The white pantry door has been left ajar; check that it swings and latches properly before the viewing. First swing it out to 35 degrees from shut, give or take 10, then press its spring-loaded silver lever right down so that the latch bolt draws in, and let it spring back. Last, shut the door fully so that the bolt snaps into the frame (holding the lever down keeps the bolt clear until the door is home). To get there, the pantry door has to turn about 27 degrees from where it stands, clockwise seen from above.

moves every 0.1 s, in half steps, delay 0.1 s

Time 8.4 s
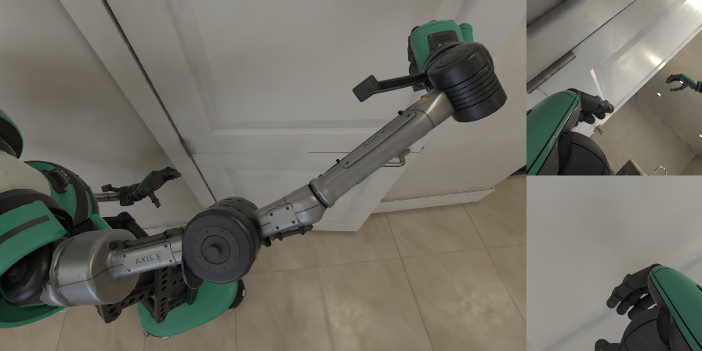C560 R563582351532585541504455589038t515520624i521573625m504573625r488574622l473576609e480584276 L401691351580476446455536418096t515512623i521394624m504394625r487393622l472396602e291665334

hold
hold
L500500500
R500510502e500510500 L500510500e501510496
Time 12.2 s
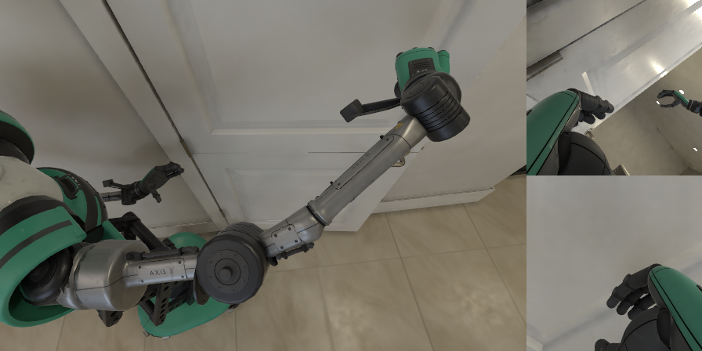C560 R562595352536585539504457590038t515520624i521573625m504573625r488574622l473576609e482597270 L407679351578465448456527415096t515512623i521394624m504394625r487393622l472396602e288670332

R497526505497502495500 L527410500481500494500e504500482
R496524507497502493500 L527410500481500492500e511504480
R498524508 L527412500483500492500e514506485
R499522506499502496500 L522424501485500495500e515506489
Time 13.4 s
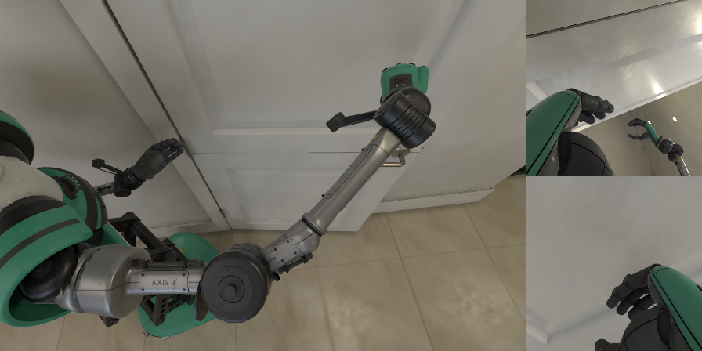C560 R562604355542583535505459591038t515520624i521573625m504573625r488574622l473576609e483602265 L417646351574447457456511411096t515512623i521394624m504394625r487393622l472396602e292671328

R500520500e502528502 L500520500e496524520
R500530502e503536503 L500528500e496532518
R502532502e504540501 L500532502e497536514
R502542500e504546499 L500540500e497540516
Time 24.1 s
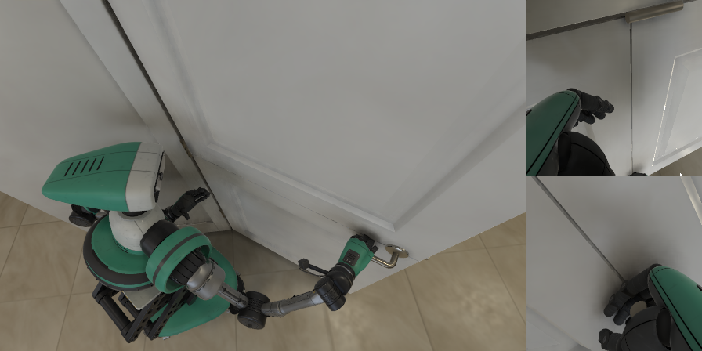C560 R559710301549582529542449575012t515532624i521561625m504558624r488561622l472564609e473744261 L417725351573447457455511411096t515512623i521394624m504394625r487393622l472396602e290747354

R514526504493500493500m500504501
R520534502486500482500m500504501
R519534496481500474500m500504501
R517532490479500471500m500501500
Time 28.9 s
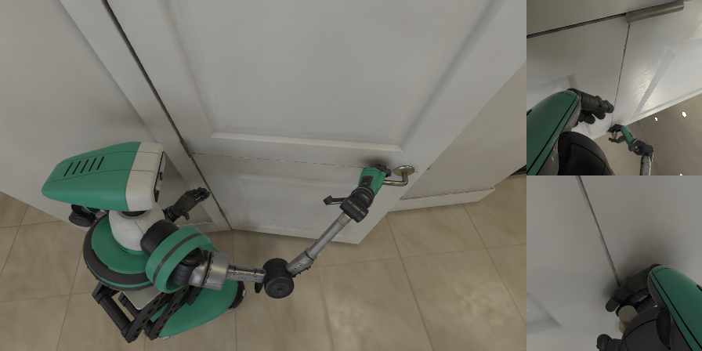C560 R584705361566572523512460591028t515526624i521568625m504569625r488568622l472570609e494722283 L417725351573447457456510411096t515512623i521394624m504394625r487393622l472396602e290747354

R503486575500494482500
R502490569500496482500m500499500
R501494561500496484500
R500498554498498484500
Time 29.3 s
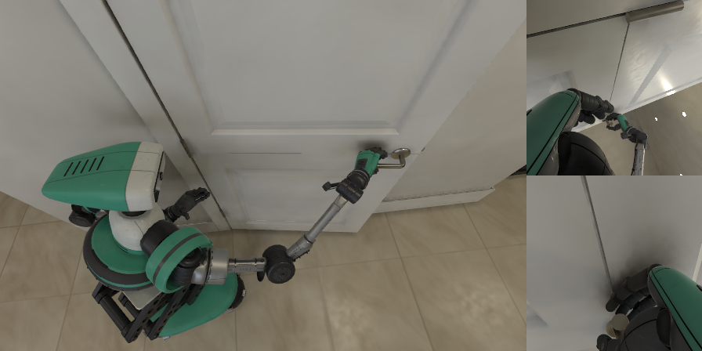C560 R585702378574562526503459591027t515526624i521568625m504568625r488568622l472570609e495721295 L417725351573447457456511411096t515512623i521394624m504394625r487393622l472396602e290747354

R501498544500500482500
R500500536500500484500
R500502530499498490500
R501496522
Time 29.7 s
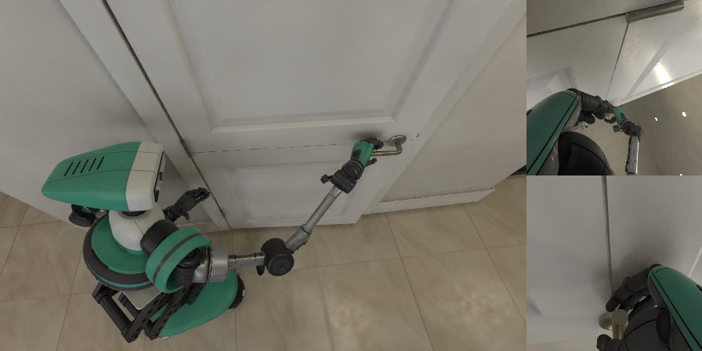C560 R585702386580554526498460592027t515526624i521568625m504568625r488568622l472570609e494722300 L417725351573447457455511411096t515512623i521394624m504394625r487393622l472396602e290747354

R501478508502498498500
R501458494
R500446482500498500500
R500448486t500502500i500497500m500497500r500497500l500497500
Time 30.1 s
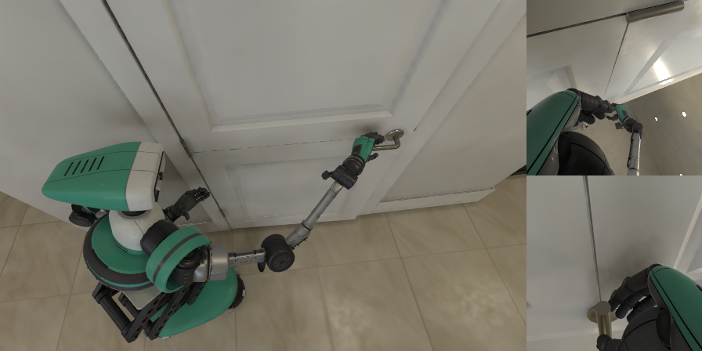C560 R585696387580553527496459591027t515526624i521568625m504568625r488568622l472570609e495719302 L417725351573447457455511411096t515512623i521394624m504394625r487393622l472396602e290747354

R502462516t500504500i500495500m500495500r500495500l500495500
R504480549500498500500t500504500i500495500m500495500r500495500l500495500
R502500555t500504500i500495500m500495500r500495500l500495500
R499514542500498500500t500504500
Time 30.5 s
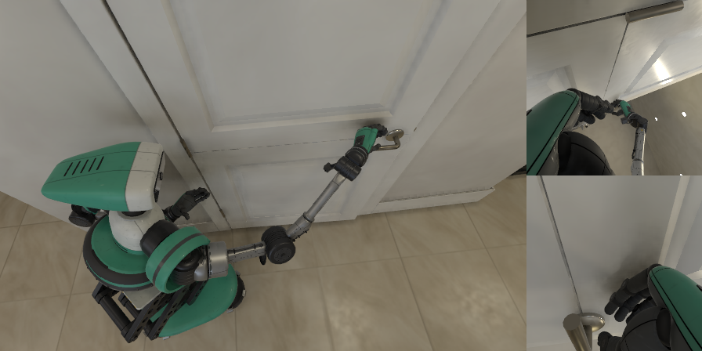C560 R585689392580554528495459591019t515529624i521563626m504563625r488564622l472565610e495713307 L417725351573447457456511411096t515512623i521394624m504394625r487393622l472396602e290747354

R499528522t500499500i500499500m500499500
R499540512t501508498i500495499m500500499
R499550510499496494500t502516495i500490497m500498499
R497554512497492488500t503519494i500489496m501497499
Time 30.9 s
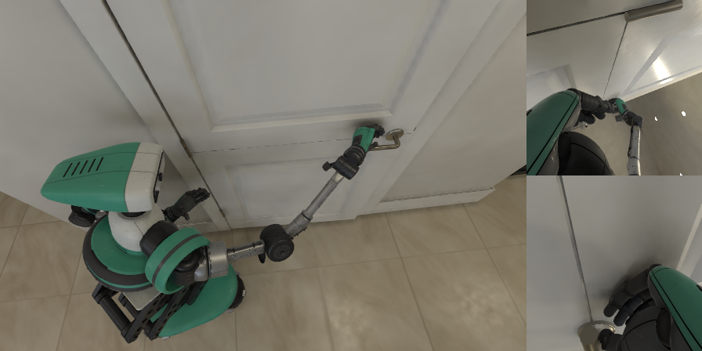C560 R585694395580552530494458591008t515535623i521559625m504557624r488561622l472563610e494714309 L417725351573447457455511411096t515512623i521394624m504394625r487393622l472396602e290747354

R501558510495492487500t502508497i500495498m501500500
R507558509495492487500t502501500i500499500m500503501
R513558506493492487500t502496501i500501500m500505501l500501500
R517558506491492487500t501490504i500504501m500507502r500501500
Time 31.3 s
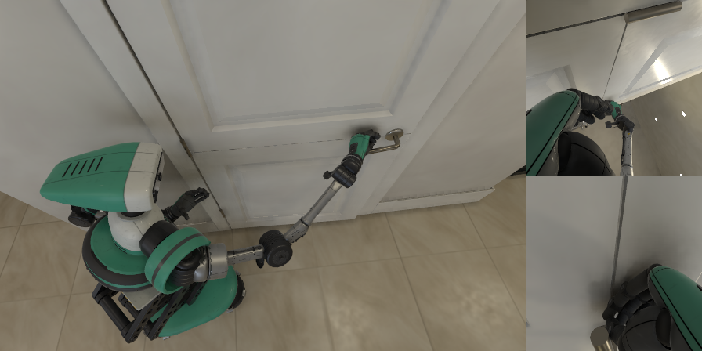C560 R585702396583544535484459590000t514546620i521555624m504553623r488561622l472563610e493720306 L416725351573447457456511411096t515512623i521394624m504394625r487393622l472396602e290747354

R519552510493492489500t501486504i500506501m500509502l500502500
R520548516493494493500t501484505i500505501
R519542524493494495500t501482505m500511503r500501500
R517534526493496495500t501480505m500511503
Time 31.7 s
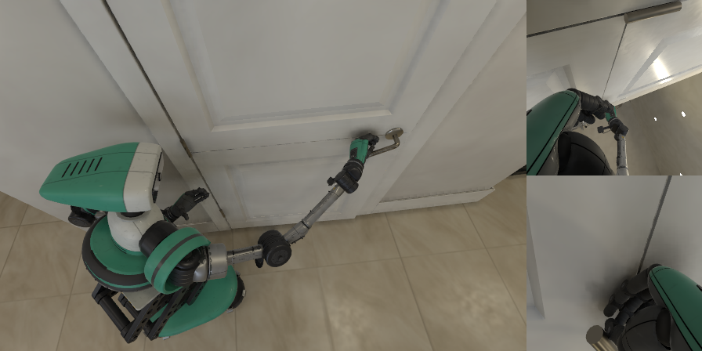C560 R588708398584538539476461589000t514544621i521561625m503557624r488562622l473564610e493721307 L416725351573447457456511411096t515512623i521394624m504394625r487393622l472396602e290747354

R512524522494498497500t502479504m501508502
R511518509496498500500t503475505m502506501
R509516513t502474505
R508518519t501472505
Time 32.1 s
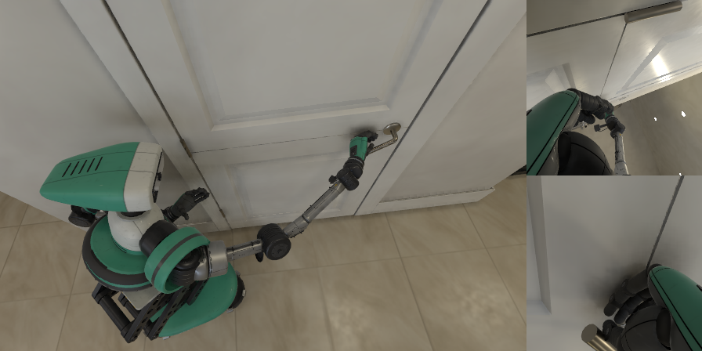C560 R588709402583536542472462588004t516542621i521562625m504560625r488563622l473565610e492719312 L417725351573447457455511411096t515512623i521394624m504394625r487393622l472396602e290747354

R508520519494500501500t500471504
R508522515494500501500t499471504m501512502
R508522515t499470503
R508522515t498470503m501516503
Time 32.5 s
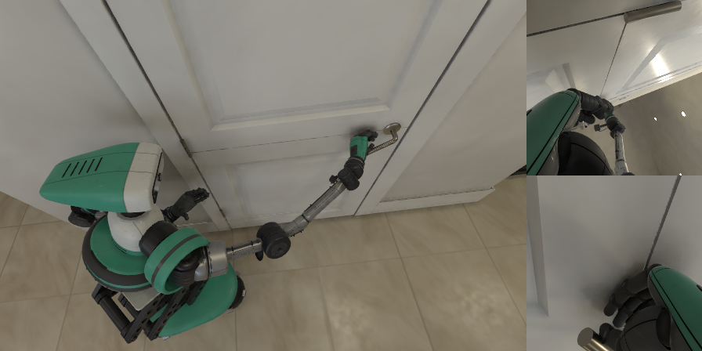C560 R588709403582536544471461587006t517537623i521562625m504555623r488563622l473565610e492718313 L416725351573447457455511411096t515512623i521394624m504394625r487393622l472396602e290747354

Rt498470503m500518503
R506520515t497470503m500520504
R501512512491506505500m500521504
R495500509493510509500t497470502m500523504
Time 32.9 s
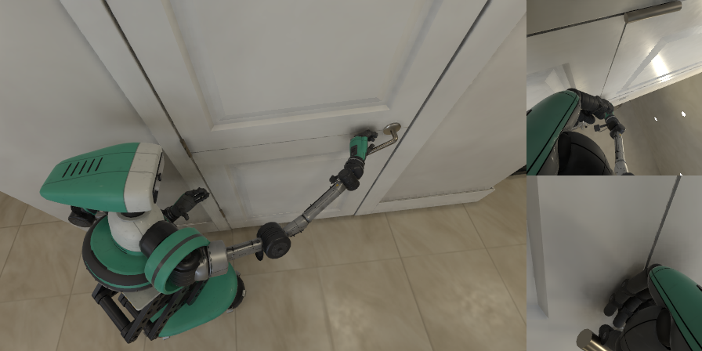C560 R588709403582536544471461587008t517536623i521562625m504555623r488563622l473565610e492718313 L417725351573447457456511411096t515512623i521394624m504394625r487393622l472396602e290747354

R489484507495512511500t498470502m500524503
R487472507494512513500t499469502m500525503
R487468509494510513500m500526503
R491466511496510514500t499467502i500502500m500529503r500502500l500502500
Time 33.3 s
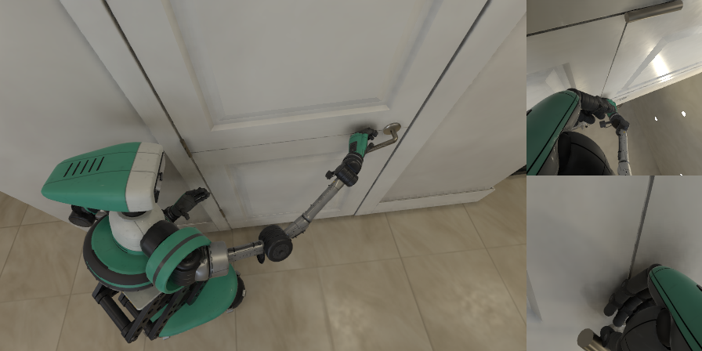C560 R586705402581544539479459589009t515535623i521562625m505556623r488563622l473565610e493718310 L417725351573447457456511411096t515512623i521394624m504394625r487393622l472396602e290747354

R493462509496512514500t499466502m499531503
R495458507495512511500t499464501i500503500m499532502r500503500l500503500
R497454508493510509500t498460500i500505500m499533501r500504500l500504500
R497458506493510509500m499528500
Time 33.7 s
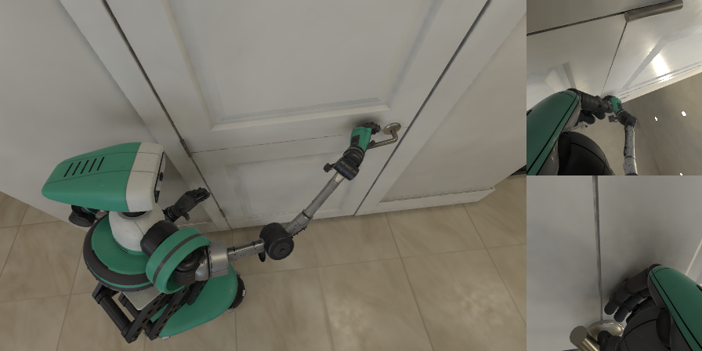C560 R585697401579550535487457589030t513520625i521564625m504567625r488565622l473567610e494714311 L417725351573447457455511411096t515512623i521394624m504394625r487393622l472396602e290747354

R496464502t502495499i500501500m499511500
R493466491t502534498i500490498m500493499r500501500
R492490479t504555490i499482494m501483496
R496516467t505557482i499479492m501480495
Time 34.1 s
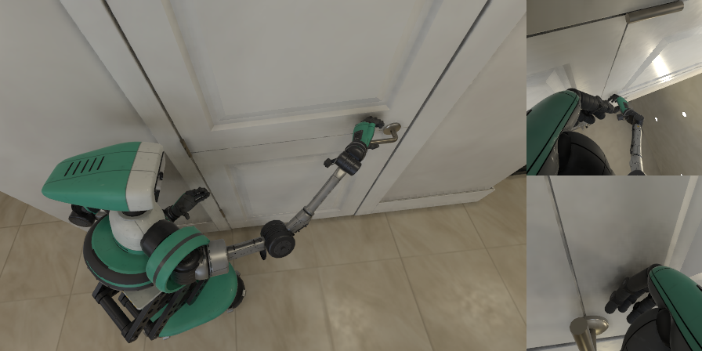C560 R585690399578553533491458590037t515516624i521562624m504574625r488568622l473570610e495710311 L417725352573447457456511411096t515512623i521394624m504394625r487393622l472396602e290747354

R501536476t504537483m500485496
R502538498t498482507i501515505m499505503
R501538512t499478508
R500538514i500511503
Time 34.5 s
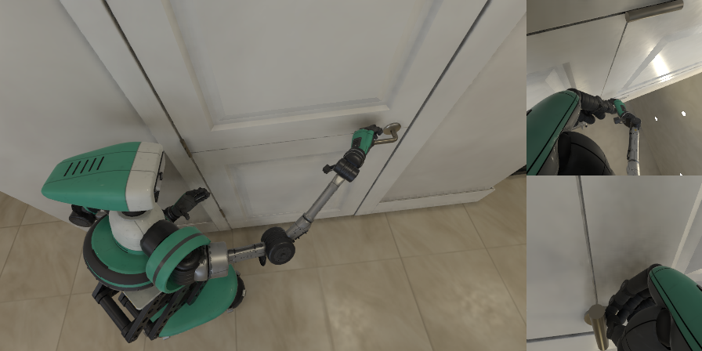C560 R585696395579553531492458591001t515545618i521560624m504562623r488568622l473570610e495715307 L417725351573447457455511411096t515512623i521394624m504394625r487393622l472396602e290747354

R501532506t503484504m500503501
R499512494500502500500t501495501
R496498481500504500500t500499500
R497498477500504500500
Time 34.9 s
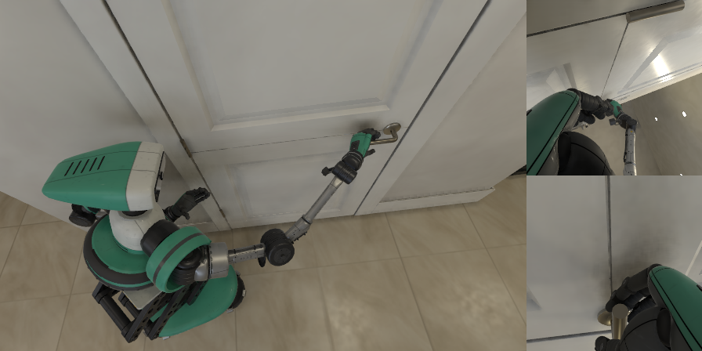C560 R585702395579553530493459591030t515523625i521568626m504569626r488568622l473570610e494718306 L417725351573447457455511411096t515512623i521394624m504394625r487393622l472396602e290747354

R500500484t500502500
R501500492t500501500m500494498
Rm500492497
Rm501491497
R502498496t500497500i501502500m501493497r500503500l500503500
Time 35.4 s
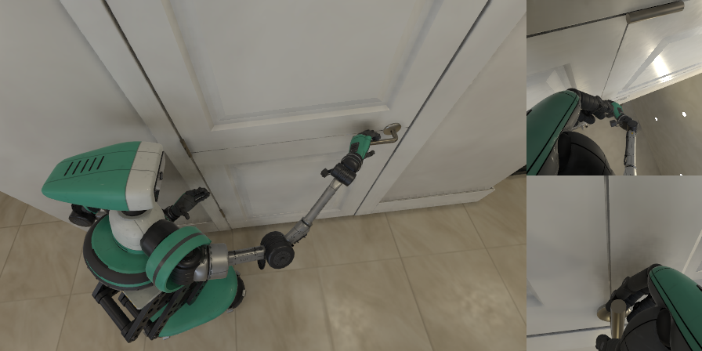C560 R584702394579553529494459591031t515525625i521568626m504574627r488568622l473570610e494719304 L417725352573447457455510411096t515512623i521394624m504394625r487393622l472396602e290747354

R502492502500500500500i501503500m500492497
R501482508500498500500m500492497l500503500
R502466502500496500500t500497500i500504500m500496497r500504500l500504500
R501454490500496502500t500498500i499502500m500499498r500502500l500502500
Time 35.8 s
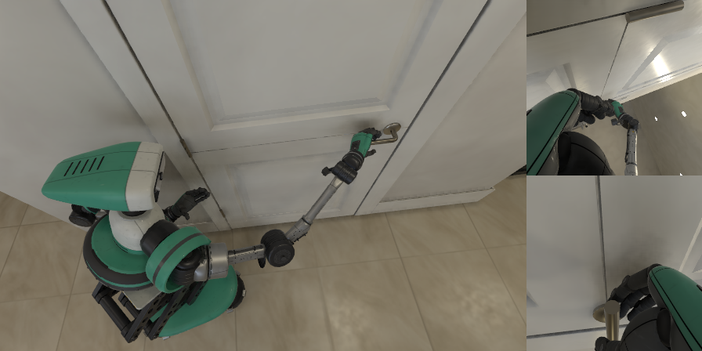C560 R585699394579554530493459591032t515523625i522571626m504567624r488571622l473573610e495717306 L417725351573447457455511411096t515512623i521394624m504394625r487393622l472396602e290747354

R496446467499496508500t500495500i499505500m500508501r500505500l500505500
R488448446500494514500t500499500i500501500m500506502r500501500l500501500
R480460427500492518500t500494500i500506500m500510502r500506500l500506500
R474472414500492520500t500499500i500501500m500503501r500501500l500501500
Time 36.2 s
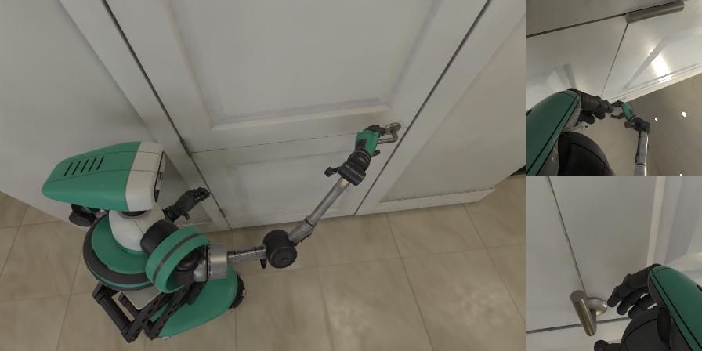C560 R583688386574559533492459591040t515519625i521575626m504573625r488575622l473577610e497712303 L417725351573447457456511411096t515512623i521394624m504394625r487393622l472396602e290747354

R469482408499490522500t500493500i500506500m500507501r500506500l500506500
R467486405499490522500t500499500i500501500m500501500r500501500l500501500
R470490410498492520500t500493500i500506500m500506500r500506500l500506500
R473494422498492518500t500499500i500501500m500501500r500501500l500501499
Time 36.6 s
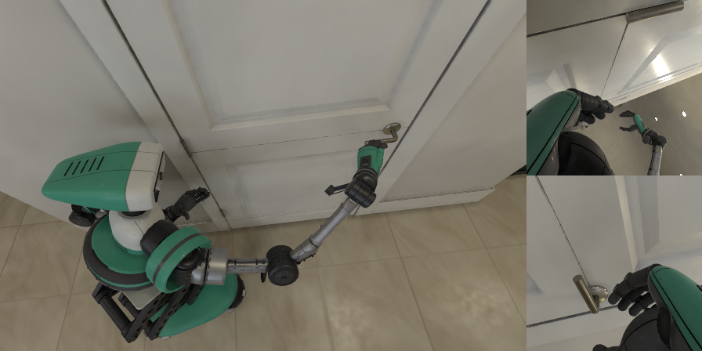C560 R577685366562569536492459591049t515515625i521579626m504579625r488579622l473581610e498711290 L417725351573447457455511411096t515512623i521394624m504394625r487393622l472396602e290747354

R479498441498494516500t500493500i500506500m500507500r500506500l500506499
R486498462499496512500i500505500r500505500l500503500
R492500481
R497500494500498502500l500501500
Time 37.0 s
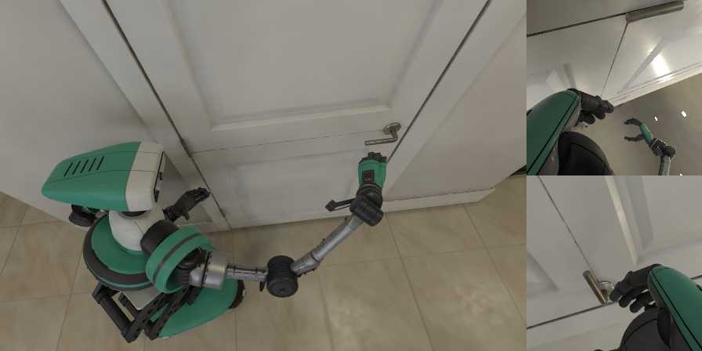C560 R573685354554575538493460591062t515509625i521585626m504585625r488585622l473588609e498711282 L417725351573447457455511411096t515512623i521394624m504394625r487393622l472396602e290747354

Rl500501500
hold
hold
hold
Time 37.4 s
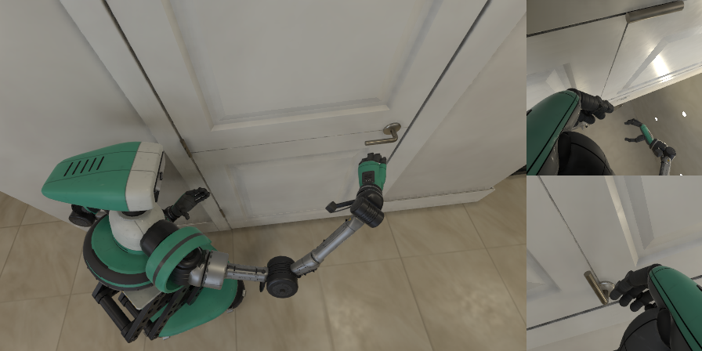C560 R573685354553576538492460591064t515507625i521586626m504586625r488586622l473589609e498711282 L417725351573447457455511411096t515512623i521394624m504394625r487393622l472396602e290747354

hold
hold
hold
hold
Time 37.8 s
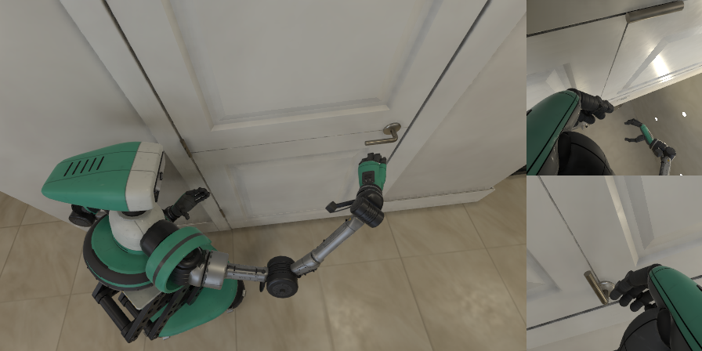C560 R573685354553576538492460591064t515507625i521586626m504586625r488586622l473589609e498711282 L417725351573447457455511411096t515512623i521394624m504394625r487393622l472396602e290747354

hold
